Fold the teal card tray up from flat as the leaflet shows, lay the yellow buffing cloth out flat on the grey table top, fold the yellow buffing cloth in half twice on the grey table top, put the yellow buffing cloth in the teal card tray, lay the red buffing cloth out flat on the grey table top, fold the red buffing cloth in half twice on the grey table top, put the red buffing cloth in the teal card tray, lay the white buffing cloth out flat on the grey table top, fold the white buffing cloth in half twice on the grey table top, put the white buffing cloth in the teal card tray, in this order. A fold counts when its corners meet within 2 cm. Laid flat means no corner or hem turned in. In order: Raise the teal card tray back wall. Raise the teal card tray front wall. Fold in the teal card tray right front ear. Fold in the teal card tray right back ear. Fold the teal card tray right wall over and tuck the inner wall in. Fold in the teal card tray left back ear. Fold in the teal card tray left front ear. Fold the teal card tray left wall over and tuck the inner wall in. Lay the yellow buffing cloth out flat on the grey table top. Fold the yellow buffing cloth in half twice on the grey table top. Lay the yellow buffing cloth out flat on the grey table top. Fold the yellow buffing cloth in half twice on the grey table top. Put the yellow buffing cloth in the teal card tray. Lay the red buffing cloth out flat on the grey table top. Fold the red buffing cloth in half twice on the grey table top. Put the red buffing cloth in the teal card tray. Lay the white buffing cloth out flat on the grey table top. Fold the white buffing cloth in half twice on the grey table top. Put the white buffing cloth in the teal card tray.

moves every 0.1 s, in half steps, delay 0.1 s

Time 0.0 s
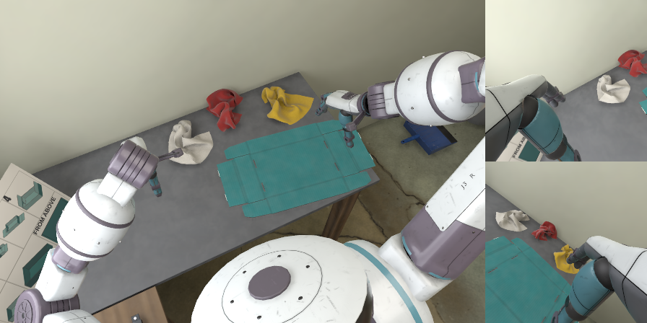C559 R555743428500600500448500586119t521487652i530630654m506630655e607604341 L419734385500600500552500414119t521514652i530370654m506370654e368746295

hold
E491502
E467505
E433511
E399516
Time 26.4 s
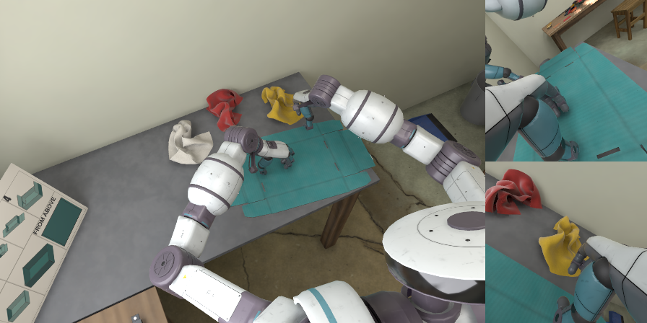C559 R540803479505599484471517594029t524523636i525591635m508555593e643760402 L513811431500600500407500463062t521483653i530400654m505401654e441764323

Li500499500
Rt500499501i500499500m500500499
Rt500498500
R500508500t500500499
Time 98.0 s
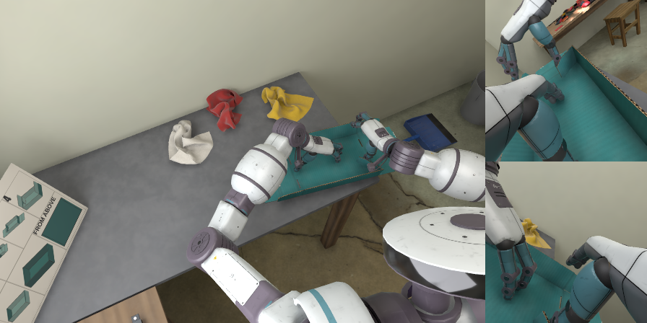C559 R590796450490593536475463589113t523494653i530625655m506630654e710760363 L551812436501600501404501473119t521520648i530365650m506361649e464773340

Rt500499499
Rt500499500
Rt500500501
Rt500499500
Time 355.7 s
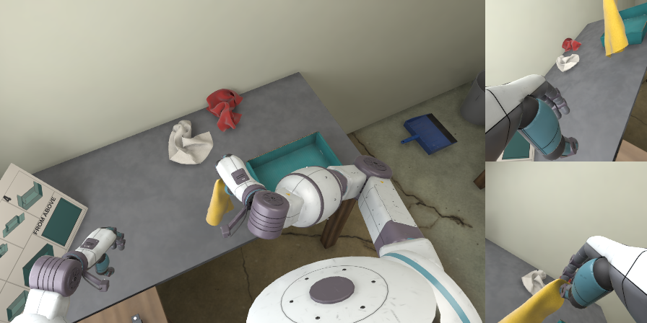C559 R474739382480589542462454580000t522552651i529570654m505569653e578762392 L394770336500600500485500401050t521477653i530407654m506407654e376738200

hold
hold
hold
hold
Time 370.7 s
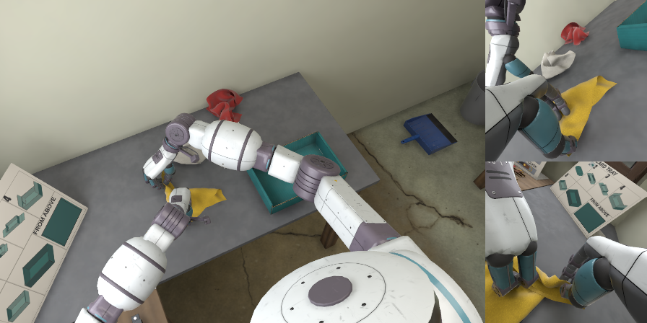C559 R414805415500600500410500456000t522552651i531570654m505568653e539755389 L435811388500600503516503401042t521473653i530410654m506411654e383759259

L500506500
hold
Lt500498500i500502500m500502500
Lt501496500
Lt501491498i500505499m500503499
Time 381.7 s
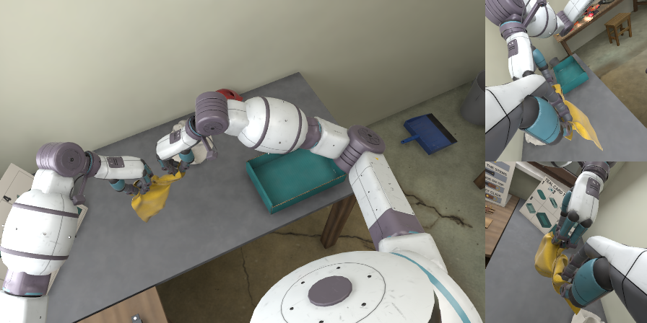C559 R440745394500600501400500497000t522552651i531570654m505568653e568739402 L411745376500600500410500456000t521447651i529429654m506431653e371724264

hold
hold
hold
hold
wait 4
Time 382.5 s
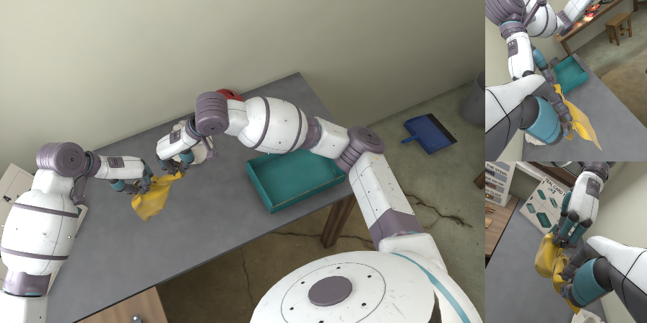C559 R440745394500600501400500497000t522552651i531570654m505568653e568739402 L411745376500600500410500456000t521447651i529429654m506431653e371724264

hold
hold
hold
hold
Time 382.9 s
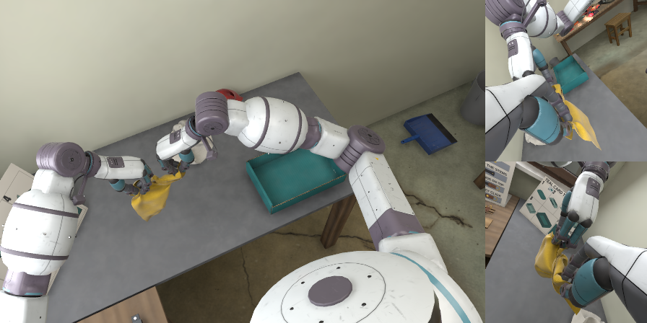C559 R440745394500600501400500497000t522552651i531570654m505568653e568739402 L411745376500600500410500456000t521447651i529429654m506431653e371724264

hold
hold
hold
hold
hold
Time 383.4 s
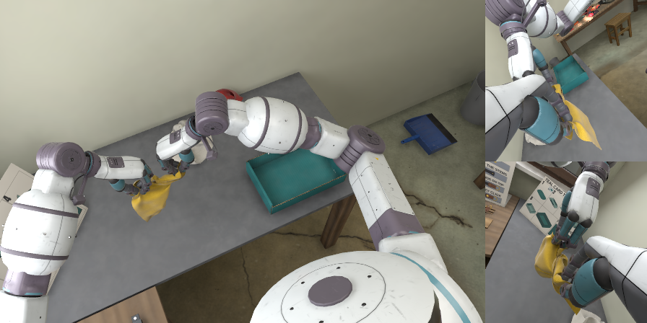C559 R440745394500600501400500497000t522552651i531570654m505568653e568739402 L411745376500600500410500456000t521447651i529429654m506431653e371724264

R499500497
R497500496498500499500t502515494i499486495m501495498
R494500494t501510496i499490496m501497499
R493500496498500499500t500499500i499497499m500501500
R495498497498500499500t499489502i499505500m500507501
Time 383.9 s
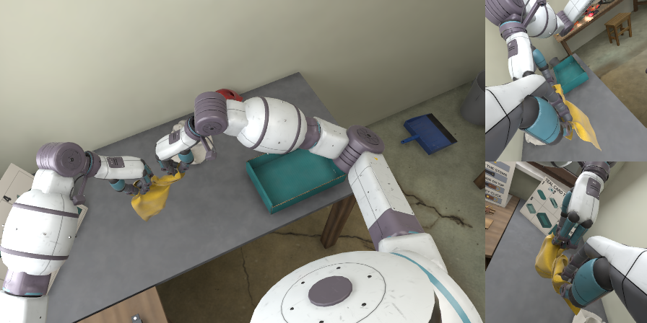C559 R439745393500600500400500498000t522552651i531570654m506569653e567739402 L411745376500600500410500456000t521447651i529429654m506431653e371724264

R496496498t500491502i499503500m500504501
R501494498t500489502i500506501m500506501
R502492501t500496501i500502501m500502501
R505488503t500495500i500505500m500505500
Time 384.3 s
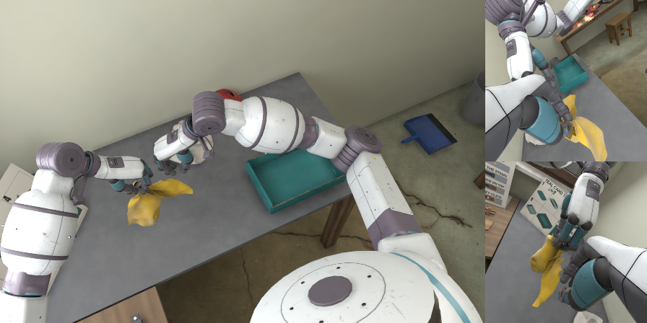C559 R439745393501600499400501498012t521542653i530574654m506574654e566738402 L411745376500600500410500456000t521446651i529429654m506432653e371724263

R509486505499500502500t500500499i500501500m500501500
R518482512499500506500t500497500i500504500m500503500
R529476518500500509500t500499500i500501500m500501500
R534474521499500511500t500495500i500504500m500505500
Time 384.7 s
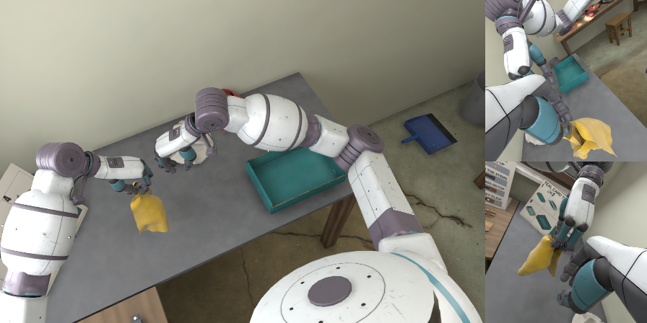C559 R440742394499600499400499498018t521539653i530578655m506578655e568738402 L411745376500600500410500456000t521446651i529429654m506432653e371724263

R536478522499500511500t500493500i500507500m500507500
R545492527499500518500t500490500i500510500m500510500
R555504532500500525500t500489500i500511500m500510500e595532484
R566516538498500529500m500507500
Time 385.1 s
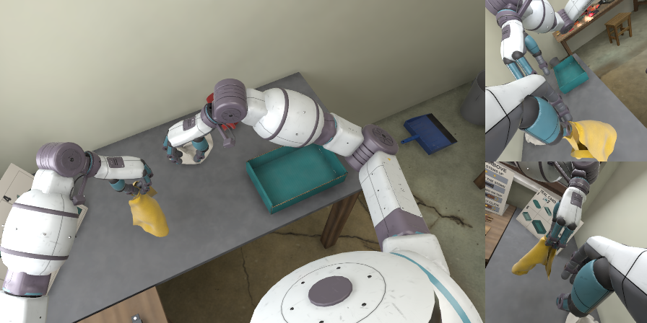C559 R448737399489599499401489498034t521531653i530585655m506586655e579740402 L411745376500600500410500456000t521446651i529429654m506432653e371724263

R566516538498500529500m500504500
R553516529499500522500
R537512520499500515500
R518508510498500508500
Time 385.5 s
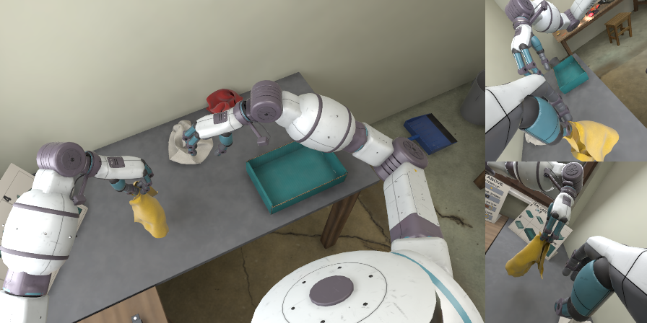C559 R460740406470595498405470498049t521524653i530593655m506593655e600747396 L412745376500600500410500456000t521446651i529429654m506432653e371724263

R505504503
hold
hold
hold
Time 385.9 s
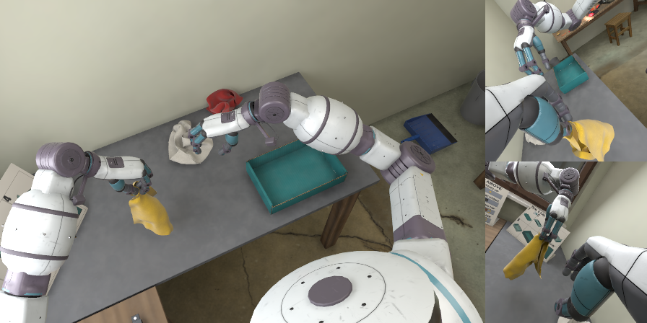C559 R462741407467594498406467498049t521524653i530593655m506593655e604749394 L411745376500600500410500456000t521446651i529429654m506432653e371724263

hold
hold
hold
hold
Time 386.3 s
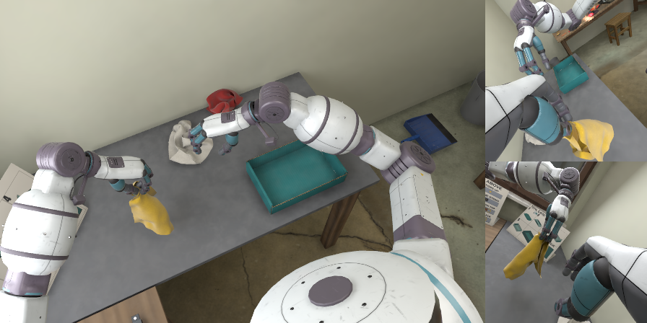C559 R462741407467594498406467498049t521524653i530593655m506593655e604749394 L411745376500600500410500456000t521446651i529429654m506432653e371724263

hold
hold
hold
hold
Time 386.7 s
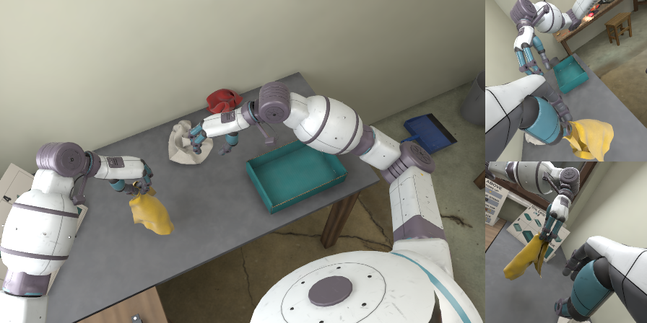C559 R462741407467594498406467498049t521524653i530593655m506593655e604749394 L411745376500600500410500456000t521446651i529429654m506432653e371724263

hold
hold
hold
hold
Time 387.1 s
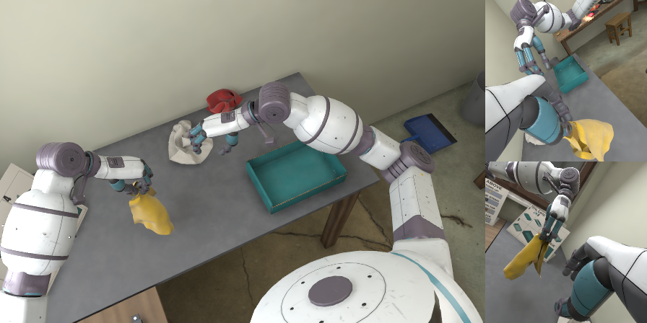C559 R462741407467594498406467498049t521524653i530593655m506593655e604749394 L411745376500600500410500456000t521446651i529429654m506432653e371724263

hold
hold
hold
hold
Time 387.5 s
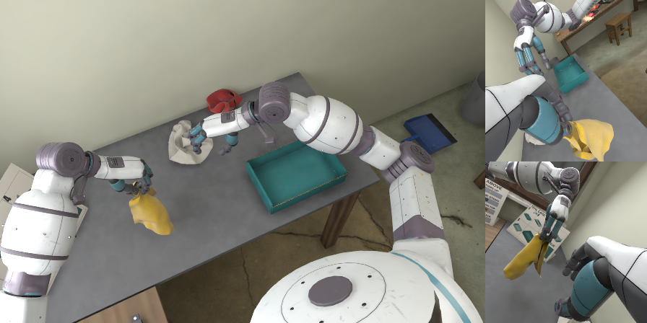C559 R462741407467594498406467498049t521524653i530593655m506593655e604749394 L411745376500600500410500456000t521446651i529429654m506432653e371724263

hold
hold
hold
hold
hold
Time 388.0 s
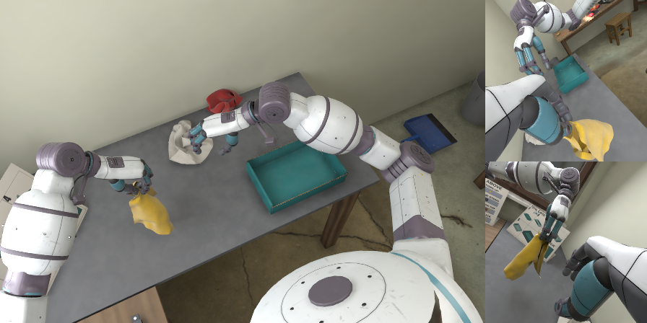C559 R462741407467594498406467498049t521524653i530593655m506593655e604749394 L411745376500600500410500456000t521446651i529429654m506432653e371724263

hold
hold
hold
hold
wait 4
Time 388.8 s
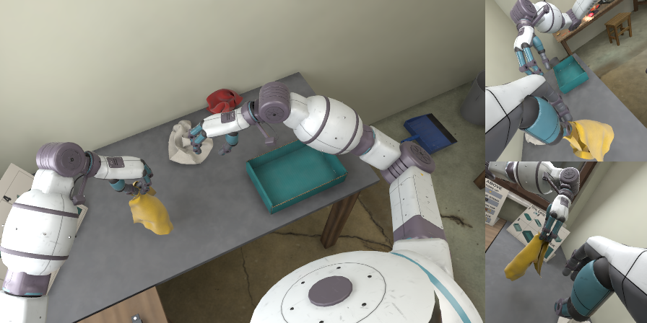C559 R462741407467594498406467498049t521524653i530593655m506593655e604749394 L411745376500600500410500456000t521446651i529429654m506432653e371724263

hold
hold
hold
hold
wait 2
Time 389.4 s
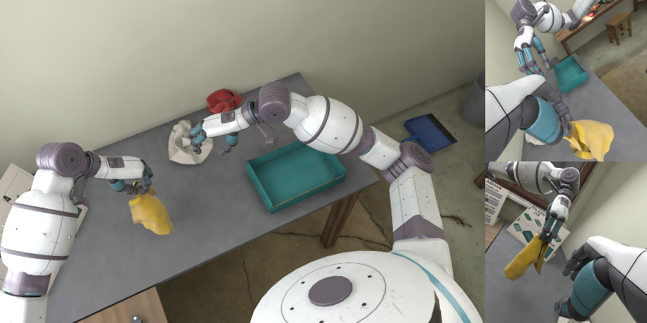C559 R462741407467594498406467498049t521524653i530593655m506593655e604749394 L411745376500600500410500456000t521446651i529429654m506432653e371724263

hold
hold
hold
hold
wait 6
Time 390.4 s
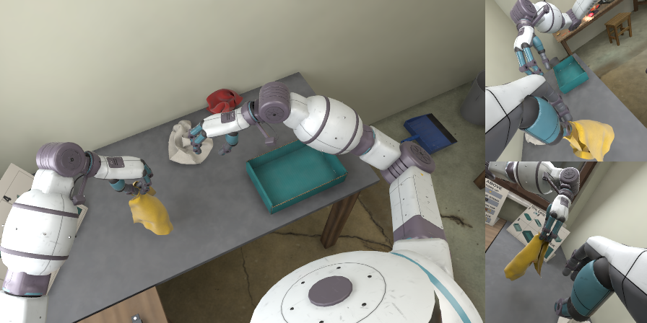C559 R462741407467594498406467498049t521524653i530593655m506593655e604749394 L411745376500600500410500456000t521446651i529429654m506432653e371724263

hold
hold
hold
hold
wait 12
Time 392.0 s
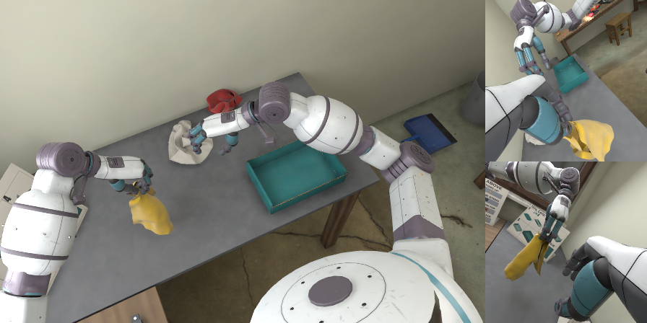C559 R462741407467594498406467498049t521524653i530593655m506593655e604749394 L411745376500600500410500456000t521446651i529429654m506432653e371724263

hold
hold
hold
hold
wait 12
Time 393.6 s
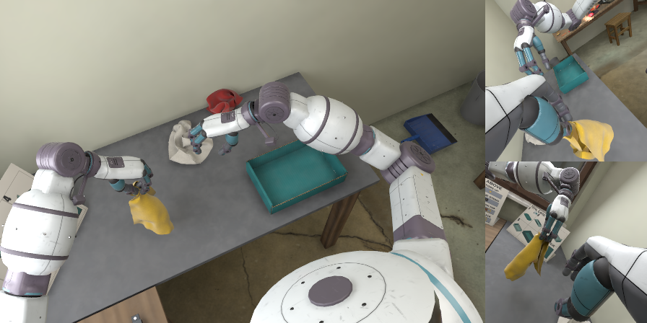C559 R462741407467594498406467498049t521524653i530593655m506593655e604749394 L411745376500600500410500456000t521446651i529429654m506432653e371724263

hold
hold
hold
hold
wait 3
